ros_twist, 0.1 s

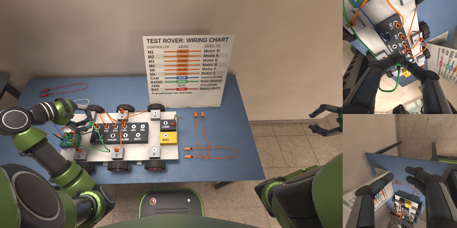R 375 -557 1086, 41 19 -89, -91 -4 -42, 24, tips 0 -22 145, 12 20 147, -12 20 146. L 411 318 1063, 16 -32 -93, 84 -45 30, 0, tips 0 9 143, 12 4 141, -12 -16 147. Base. Head -1 60. Camera 99 -3 1647, 50 -1 -87, -3 -100 0

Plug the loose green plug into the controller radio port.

right_twist: {linear: {x: -0.002, y: -0.003, z: -0.001}, angular: {x: 0.00, y: 0.00, z: 0.00}}
right_gripper: {position: 0.024}
right_thumb: {thumb_x: 0.000, thumb_y: 0.000, thumb_z: 0.000}
right_index: {index_x: 0.000, index_y: 0.000, index_z: 0.000}
right_middle: {middle_x: 0.000, middle_y: 0.000, middle_z: 0.000}
left_twist: {linear: {x: -0.001, y: -0.053, z: -0.180}, angular: {x: -0.48, y: 0.53, z: -0.12}}
left_gripper: {position: 0.000}
left_thumb: {thumb_x: 0.000, thumb_y: 0.000, thumb_z: 0.000}
left_index: {index_x: 0.000, index_y: 0.000, index_z: 0.000}
left_middle: {middle_x: 0.000, middle_y: 0.000, middle_z: 0.000}
cmd_vel: {linear: {x: 0.000, y: 0.000}, angular: {z: 0.00}}
head: {pan: 0.00, tilt: 0.00}
